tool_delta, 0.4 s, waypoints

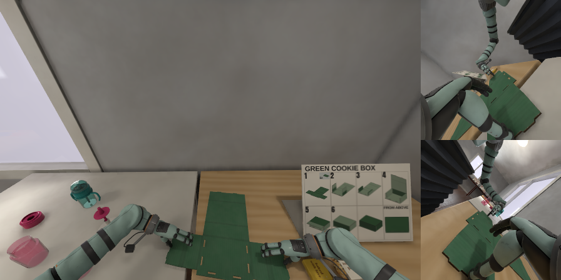R 209 590 226, -45 89 7, -88 -45 12, 76, tips 13 -7 103, 18 81 105, 4 81 105. L -121 590 271, 44 89 -6, -89 45 11, 77, tips 13 9 103, 18 -81 105, 4 -81 106. Base. Camera 1383, -1 48 88, 100 2 0

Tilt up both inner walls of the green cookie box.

R500505500498500500486t499519502i500500500 L499496500502500500485t498478501i500500500m500500500 B500500500
